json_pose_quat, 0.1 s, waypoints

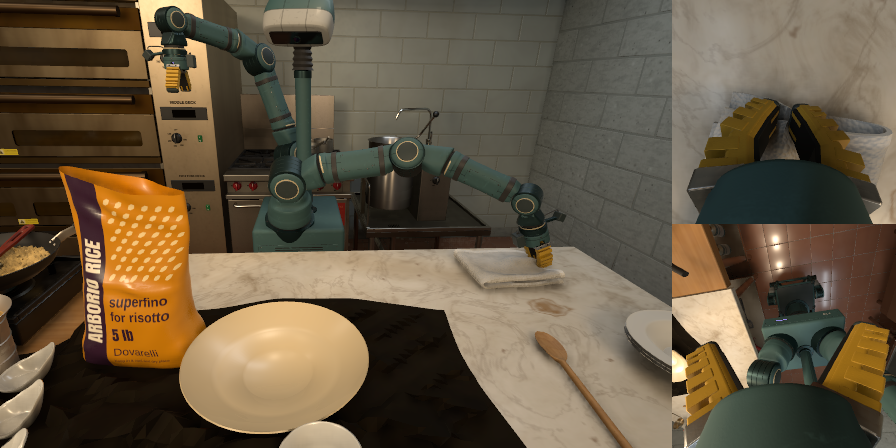R 391 48 448, 0 0 -100, 0 -100 0, 87. L -654 405 23, -38 1 -92, 0 100 1, 11. Camera 5 1302 490, -8 -93 -36, -100 8 2
{"right": {"position": [0.391, 0.048, 0.448], "rotation": [0.000, -1.000, 0.000, 0.000], "gripper": 0.087}, "left": {"position": [-0.654, 0.405, 0.023], "rotation": [0.195, 0.000, -0.981, -0.003], "gripper": 0.011}}

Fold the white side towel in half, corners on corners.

{"right": {"position": [0.390, 0.048, 0.448]}, "left": {"position": [-0.653, 0.406, 0.016], "rotation": [0.192, -0.002, -0.981, -0.002], "gripper": 0.010}}
